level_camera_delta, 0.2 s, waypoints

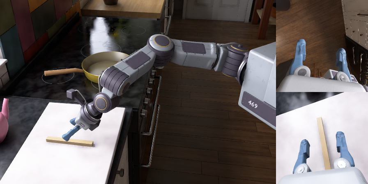R -221 652 763, -71 70 10, 14 0 99, 62. L 398 434 274, -14 99 0, -70 -10 71, 72. Base. Camera 733, 0 55 83, 100 0 0

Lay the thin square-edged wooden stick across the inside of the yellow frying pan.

R490538498500503500480 L500500500 B500500500
